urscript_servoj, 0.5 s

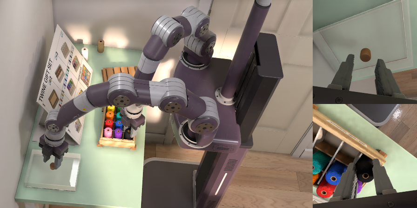R joints -49 30 31 99 -1 19 4, 297 86 73, 0 0 -100, -72 70 0, 31. L joints 6 51 20 66 -12 38 64, 575 270 84, 9 13 -99, -87 49 -1, 40. Torso joints 737. Base. Camera 335 1106 1522, -7 -63 -77, -99 -4 13
servoj([-0.8631, 0.5312, 0.5456, 1.7274, -0.0092, 0.3310, 0.0723]) # right
rq_move(172) # right
servoj([0.1011, 0.8880, 0.3519, 1.1451, -0.2061, 0.6643, 1.1169]) # left
rq_move(146) # left
set_torso([0.737])
set_base([0.000, 0.000, 0.0000])

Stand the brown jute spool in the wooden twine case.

servoj([-0.8635, 0.5511, 0.5528, 1.7162, -0.0091, 0.3170, 0.0725]) # right
rq_move(137) # right
